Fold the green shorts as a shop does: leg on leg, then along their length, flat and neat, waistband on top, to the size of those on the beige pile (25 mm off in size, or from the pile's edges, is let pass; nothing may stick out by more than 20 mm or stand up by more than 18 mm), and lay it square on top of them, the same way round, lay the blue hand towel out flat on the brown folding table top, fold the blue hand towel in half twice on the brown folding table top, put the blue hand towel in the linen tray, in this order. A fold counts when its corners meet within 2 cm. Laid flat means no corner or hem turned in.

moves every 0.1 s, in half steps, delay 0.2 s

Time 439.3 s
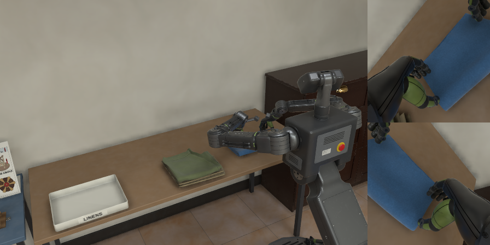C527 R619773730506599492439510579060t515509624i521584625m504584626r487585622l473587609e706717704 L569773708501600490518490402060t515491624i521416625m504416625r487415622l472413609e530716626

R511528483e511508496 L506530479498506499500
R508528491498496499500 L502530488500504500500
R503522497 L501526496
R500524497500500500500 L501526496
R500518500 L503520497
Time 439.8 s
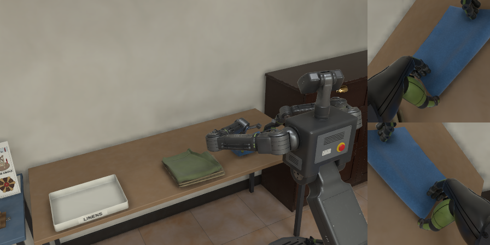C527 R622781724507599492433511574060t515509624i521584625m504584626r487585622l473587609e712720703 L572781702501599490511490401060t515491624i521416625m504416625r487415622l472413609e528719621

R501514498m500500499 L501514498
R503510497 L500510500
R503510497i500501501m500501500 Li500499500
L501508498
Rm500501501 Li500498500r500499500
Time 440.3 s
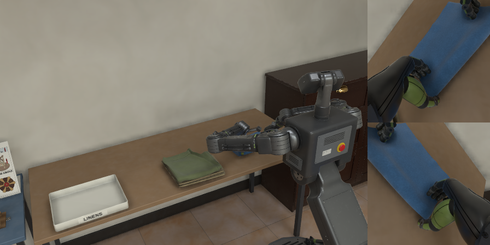C527 R622784724506600493433510574060t515509624i521584625m504584624r487585622l473587609e712722702 L572784702501600491511491401059t515491624i521417625m504417625r487416622l472413609e528721621

Ri500502500m500502501 Lm500498501
Li500497500
hold
R504508495 L503506497m500497501r501498500
R505506491m501502501 L503506493i501497500
R508506484i500502500m501502501 L507508485i501496500
R510506478 L510508478
R515506469 L515508469m501499501
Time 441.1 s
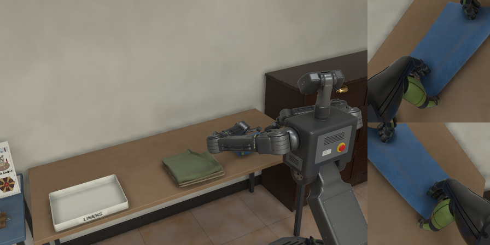C527 R622784724506600493433509574061t515509624i521585625m504585625r487585622l473587609e712722702 L572784701501600491511491401061t515491624i521416625m504415625r488414622l472413609e528721621

R517508463 L516508461i501500501
R523508456i500498500 L518510455i501502501m501502501r499501500
R525510453m500498500 L519512454
R525510453i500497500 L521512452i500503500m500504500r499502500
R522510454 L519512451i500504500
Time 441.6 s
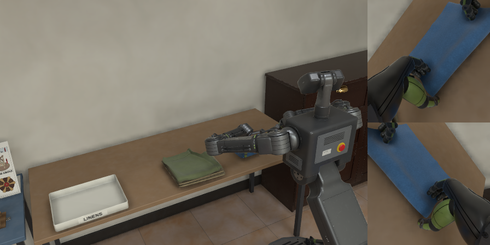C527 R626784716506600493433509574063t515509624i521587625m504586625r487585622l473587609e716723701 L576784694501600492511492401064t515491624i521412626m504412626r488414622l472413609e526722617

R522508454i500497500m500498501e514500496 L519512451m500504500
R522506451 L519510451i500504500m500504500e495500491
R522508451i500497500m500497501 L519510451
R522510451 L520508450
R521508452498500499500i500497500 L520508450496500499500m500503501
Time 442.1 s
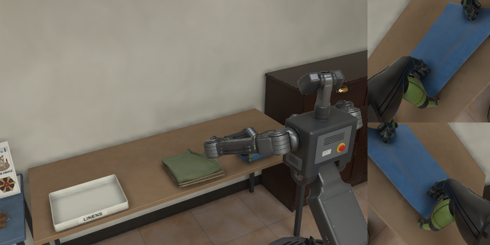C527 R631784704505600494433508574061t515509624i521585625m504585626r487585622l473587609e721724699 L581784683501600492511492401061t515491624i521415626m504415625r487416621l472413609e525723613

R523510452500500500500 L520510450500500500500
R524512455503500503500i500497501 L521514452504500501500i500502500
R524514455508500506500i500498501 L519516454510500500500
R521514458513500513500 L517518454516500503500m500503500r500499500
R520516460516500515500m500498500e529522474 L515520453520500504500
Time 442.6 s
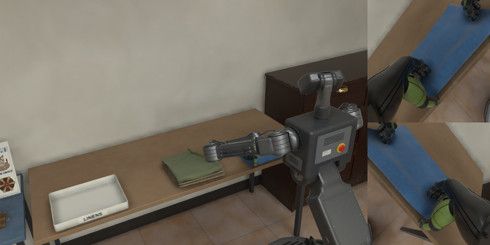C527 R636785694502600498433503574060t515509624i521584626m504584626r487585622l473587609e726727696 L586785672500600498511498401060t515491624i521416625m504416625r487416621l472413609e523726608

R519518461517500517500 L515522456524500502500
R518518465519500518500 L513522462527500501500i500502500
R517518470520500519500 L511522465526500503500
R514518473520500519500i501497499 L510520469526500503500
R512518476520500519500 L507520475526500503500i500503500r501500500e508524465
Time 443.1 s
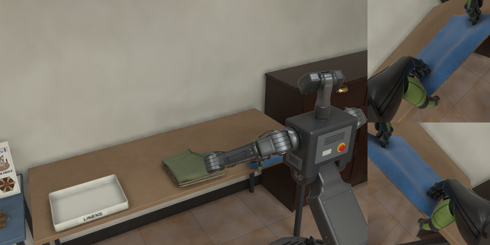C527 R640787685485597517435477573061t515509624i521585626m504585626r487585622l473587609e734733689 L589787663497597524511524403061t515491624i521415625m504415625r487415621l472413609e524734597

R510518482519500518500 L505520481524500502500
R507516488514500514500m501497499 L506518487520500501500i500504500m500505500
R505514491511500512500i500497500 L505516491514500501500
R502510494506500505500 L502512494507502501500r500501501
hold
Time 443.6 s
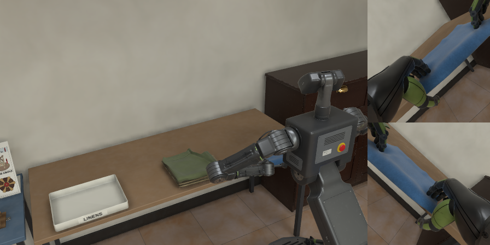C527 R641789681469589534441454566061t515509624i522585625m504585625r487585622l473587609e739740680 L591790659495588547510547412062t515491624i521415625m504414626r488414621l472413609e526741588

Rm500496500 Li500505500
Lm501506500
L500508497497500500500
R501502498503500503500m500495500 L501504496503500500500m501506499r499501499
R504500498507500508500 L501500496507500501500i500505500
R505496497511500512500i499496500 L499496494514500501500m500505499
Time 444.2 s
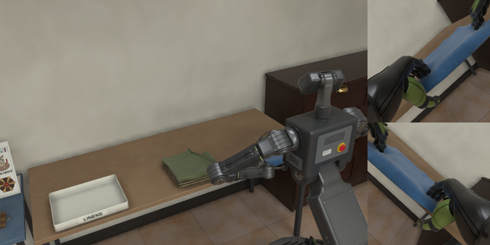C527 R641790681467587537442450565061t515509624i521584625m504585625r487585622l473587609e740741679 L591790659494586550509551414061t515491624i521415625m504415626r488415622l472413609e526742586

R505494497516500515500i499497501m500497500e505506491 L499494494523500503500
R504494498522500518500 L501494496527498504500r500499500
R501494498523502519500i500501500 L501496498529498503500i500499500m500501500
R500498497522502520500i500503499m500502500 L500498500530498504500i500497500m500497501
R497500497524502522500m500503500 L502500501530498504500i500496500m500496501e516522505
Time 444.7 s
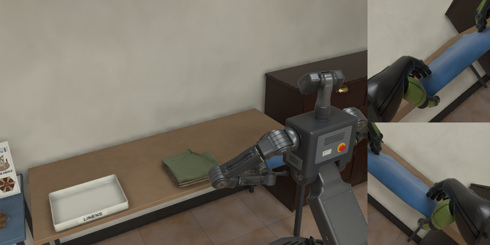C527 R642788681456575549450434556057t515509624i521581626m504581625r487585622l473587609e741743676 L591788658492575566508566426056t515491624i521420625m504420625r487416621l472413609e528745583

R498500499524502522500i500502500 L502500501530498504500m500496500
R497500497522502520500 L500500503532498502500
R496502499523502519500m500501500 L502502501532498502500m500499500
R496502499525502520500 L502502501530498504500
R497504500522502520500e471526494 L500502503529496506500
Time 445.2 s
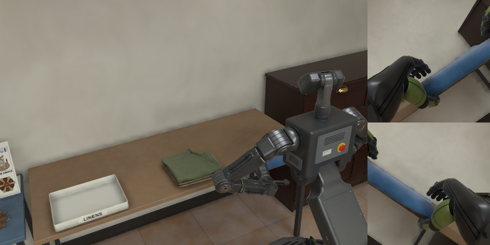C527 R641787681444552564466415540060t515509624i521584625m504584625r487585622l473587609e739750672 L591787659489552585507585448060t515491624i521416625m504416625r487415621l472413609e532751583

R498504499522504520500 L500502503530496504500
R497504500522502518500 L502504501527498504500
R498504499519502515500 L500506500525498505500
R498502499516502513500 L500502503520498504500
R497502497511502509500 L500502503514500501500
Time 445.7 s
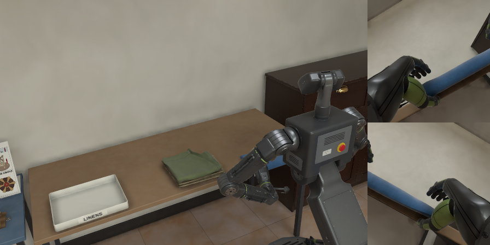C527 R640787681438526574483404520060t515509624i521584625m504584625r487585622l473587609e732757670 L591787660485527595504596474060t515491624i521416625m504416625r487415621l472413609e539758585

R497500500506502505500 L500500500507500501500
R500500500502500501500 L500500500
hold
hold
hold
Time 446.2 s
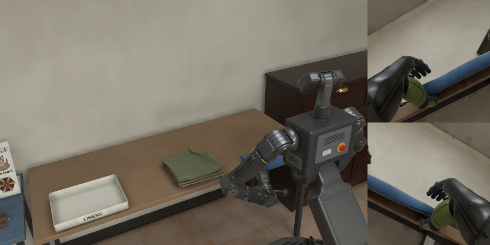C527 R640788681438517576489402514060t515509624i521584625m504584625r487585622l473587609e728760669 L591788660485517597503598483060t515491624i521416625m504416625r487415621l472413609e542761587

hold
R497500503 L499500502
L497500503
hold
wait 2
Rt500506500i500495500m500495500r500495500l500495500 Lt500495500i500505500m500505500r500505500l500506500
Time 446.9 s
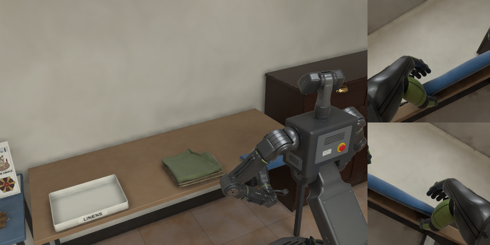C527 R640788681438518576489402514060t515509624i521584625m504584625r487585622l473587609e728760669 L591788661485518597503598483060t515491624i521416625m504416625r487415621l472413609e542760587

R502498501 L500496500
R502496501i500495500m500495500r500495500l500495500 Lt500495500i500505500m500505500r500505500l500505500
Rt500504500i500495500m500495500r500495500l500495500 Lt500496500i500505500m500505500r500505500l500505500
R500496500t500504500i500495500m500495500r500495500l500495500 L501498498t500496500i500505500m500505500r500505500l500505500
Ri500495500m500495500r500495500l500495500 Lt500496500i500505500m500505500r500505500l500505500
Rt500504500i500495500m500495500r500495500l500495500 Lt500496500i500505500m500505500r500505500l500505500
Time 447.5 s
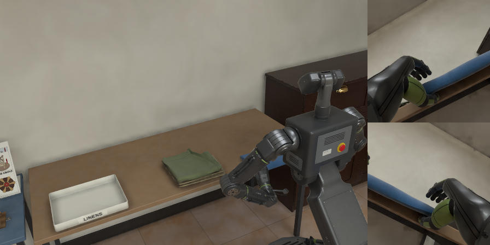C527 R640787681438518576489402514048t515515624i521578625m504578625r487579622l473580609e728760669 L591787661484518597503598483049t515485624i521422625m504422625r487421621l472420609e542760587

Rt500504500i500495500m500495500r500495500l500495500 Lt500496500i500505500m500505500r500505500l500505500
Rt500504500i500495500m500496500r500494500l500495500 Lt500496500i500505500m500505500r500505500l500505500
Rt500504500i500495500m500496500r500494500l500495500 Lt500496500i500505500m500505500r500505500l500505500
Rt500504500i500495500m500496500r500494500l500495500 Lt500495500i500505500m500505500r500505500l500505500
Rt500504500i500495500m500496500r500494500l500495500 Lt500495500i500505500m500505500r500505500l500505500
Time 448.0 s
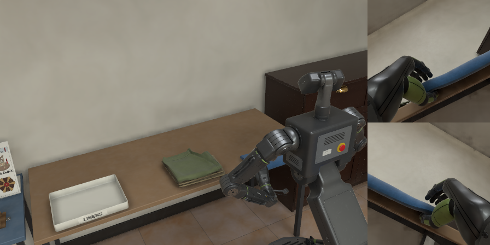C527 R640787681438518576489402514033t515521624i521569625m504570625r487570622l473571609e729760669 L591787661484518597503598483034t515479624i521431625m504430625r487430621l472429609e542760587

Rt500504500i500495500m500495500r500494500l500495500 Lt500495500i500505500m500505500r500505500l501505500
Rt500504500i500495500m500496500r500494500l500495500 Lt500495500i500505500m500505500r500505500l501505500
Rt500505500i500495500m500495500r500494500l500495500 Lt500495500i500505500m500505500r500505500l500505500
Rt500505500i500495500m500495500r500494500l500495500 Lt500495500i500505500m500506500r500505500l500505500
Rt500505500i500494500m500495500r500494500l500495500 Lt500495500i500506500m500506500r500505500l500505500
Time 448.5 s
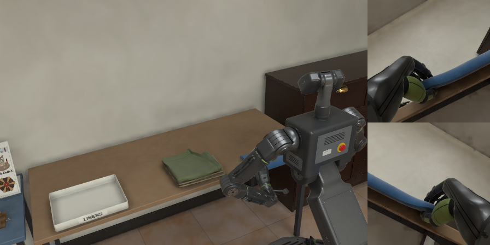C527 R640787681438518576489402514021t515527624i521562626m504563625r487560622l472563609e728760669 L591787661485518597503598483019t515472625i521438626m504438626r487438622l473437609e542760587

Rt500505500i500494500m500495500r500494500l500495500 Lt499494500i500506500m500506500r500505500l500505500
Rt500506500i500493500m500495500r500494499l500495500 Lt499493499i500507499m500507499r500505500l500505500
Rt500506500i500492499m500495500r500493499l500495500 Lt500492499i500508499m500508499r500506500l500505500
Rt499508500i500491498m500494500l500495500 Lt500497499i500509498m500508498r501506500l500505500
Rt499504499i500494498m500494499l500495500 Li500505499m500506498r501506499l500505500
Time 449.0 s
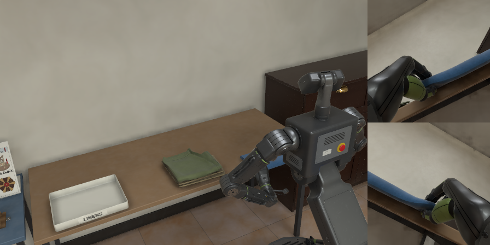C527 R640787681438518576489402514011t516531625i521556627m504557626r487552622l472556609e728760669 L591787661485518597503598483011t515469625i521443626m504444627r487445622l472445609e542760587

Rm500493499l500496500 Lt501482495i499510496m500507496r501506499
Rm500492498 Lt502469489i498516494m501509495
Rt500516496i499492497m500496497 Lt504461483i498520490m501512493
Rt502529491i499486495m501494496
Rt504539484i498480491m501491494 Lr501506497
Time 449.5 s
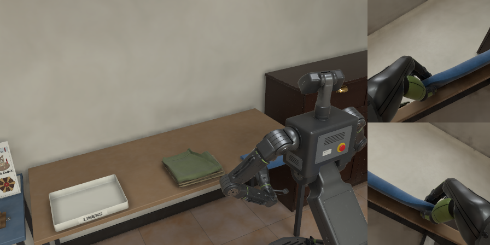C527 R640787681438518576489402514010t515528626i521554626m504552627r487548622l472549609e728760669 L591787661484517597503598483007t515468625i520445627m504446627r487450623l472451609e542760587

Rt504539482i498478490m501489494 Li498521491
R499498502
R497488500 L500490500498500499500e493494505
R494476501497500497500 L500476500497500497500t504464484
R495462503494500498500 L500462503494500498500i499522490m502512494
R496450505493500497500 L499452507493500497500
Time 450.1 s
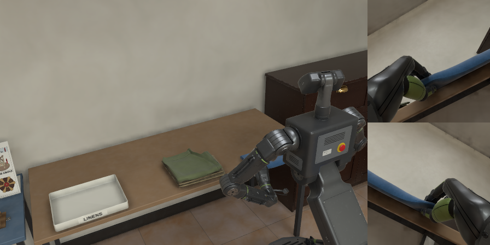C527 R640786681438518576489402514006t516534625i522554627m504554626r487549622l472549609e729760669 L592786661485518597503598482006t515467625i520445627m503447626r487451622l472451609e541760588

R494444511491500495500 L494446513491500495500i499523490
R492442519488500496500e515470523 L492444519489500494500
R489440527487500494500 L487440526487500494500
R488442534485500493500 L483442530485500493500e472464506
R486444540482500493500 L482444535484500492500
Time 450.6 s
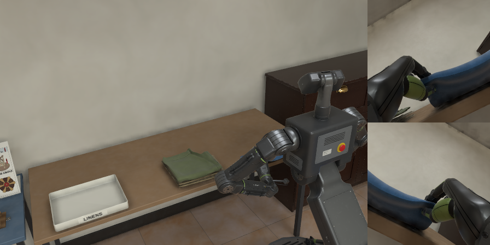C527 R638774684439526574485404522005t516534625i522554627m504554626r487548622l472549609e734753673 L591774663485526595506596475006t516466625i520444627m505446627r488453621l472451609e535754586

R482450542481500492500 L481448539482500490500
R480454543481500492500 L482454542479500491500
R479454545479500491500 L481456546479500491500
R481458546479500491500 L479458548479500491500e481464526
R481462546479500491500e493462531 L479460548479500491500
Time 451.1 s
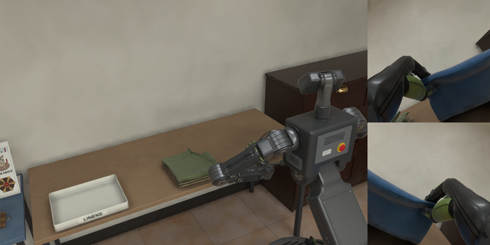C527 R633760695441543569478410538005t516533625i522554627m504553626r487548622l472549609e737744679 L586761673488543589513590458006t516466625i520445627m505447627r488453621l472451609e528744588

R481462549478500490500 L477460548478500490500
R480462550478500490500 L475460547478500490500
R480464550478500490500 L475462547478500490500
R479464548479500491500t504538483 L475460549479498491500m500512494
R481462546479502491500e482456532 L477458548479498491500e489450535
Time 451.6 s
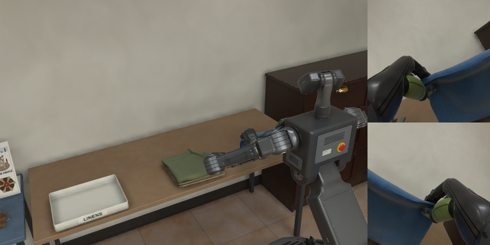C527 R628751708446561558470422555005t516533625i522554626m504553626r487548622l472549609e735734687 L580751687493561579521578441006t516467625i520445627m505447627r488453621l472451609e523733595

R479460545478500490500 L481456546478500490500
R479456545478500490500 L483456543478500490500
R479454542479500491500 L483456540479500491500
R478450539481500492500 L482454542481500492500
R481448539482500490500 L483454540482500490500
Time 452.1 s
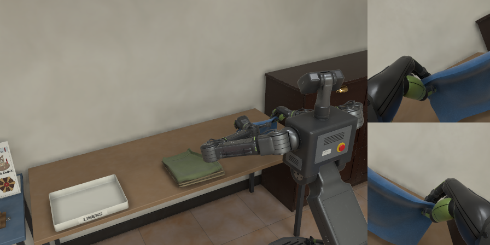C527 R622741721452576543464438570005t516533626i522554626m504553626r487548622l472549609e730722695 L574741700499577564528562427006t516467625i520445627m505447626r488453621l472451609e521721604

R484450536484500492500 L485456537484500492500
R485456531485500493500e476458517 L486456530485500493500e505456525
R490466522488500496500 L490464522488500496500
R493472515490500497500 L494472513491500495500
R498482509 L498484506
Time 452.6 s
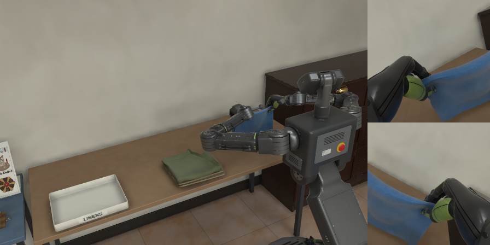C527 R617730731458585531460452578005t515533626i522553626m504553625r487548622l472549609e724710701 L570730710504585552531548418006t516467625i520446626m505448626r488454621l472451609e521709611

hold
hold
R501498496
hold
hold
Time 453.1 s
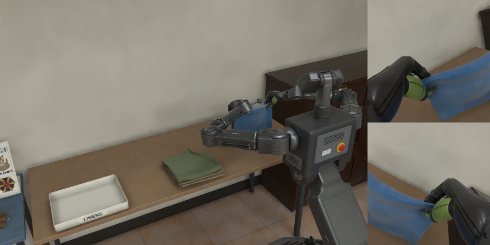C527 R616725734460588526459457581005t515533626i522553626m504553625r487548622l472549609e722707702 L569726713507588547532543416006t516467625i520446626m505448626r488454621l472451609e522706613

L501498496
hold
hold
hold
hold
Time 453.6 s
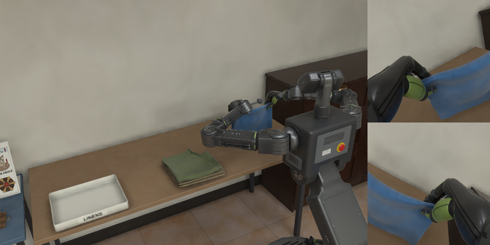C527 R616725734460588526459457581005t515533626i522553626m504553625r487548622l472549609e722707702 L569726712507588547532543416006t516467625i520446626m505448626r488454621l472451609e522706613

hold
hold
hold
hold
L503496497
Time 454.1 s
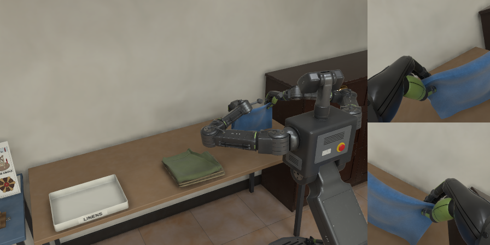C527 R616725734460588526459457581005t515533626i522553626m504553625r487548622l472549609e722707702 L569726712507588547532543416006t516467625i520446626m505448626r488454621l472451609e521706613

hold
hold
hold
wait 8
B500503500
B500507500
